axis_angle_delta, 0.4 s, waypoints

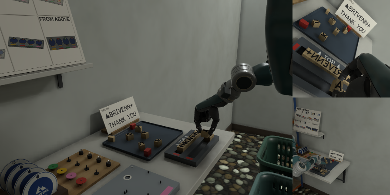R 295 -364 61, 0 0 -100, 100 -10 0, 10, tips 15 29 124, 16 63 126, 7 45 63, -10 42 56, -22 41 51. Base. Camera 87 390 412, 49 -83 -29, -87 -50 -3

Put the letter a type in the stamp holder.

position: -0.4 -0.4 -1.5; rotation: -0.40 0.91 0.05 0.2; gripper: 0.0; thumb: 0.1 1.1 -0.3; index: 0.1 -1.0 -0.3; middle: 0.0 0.0 0.0; ring: 0.0 0.0 0.0; little: 0.0 0.1 0.0
base: 0.0 0.0 0.0
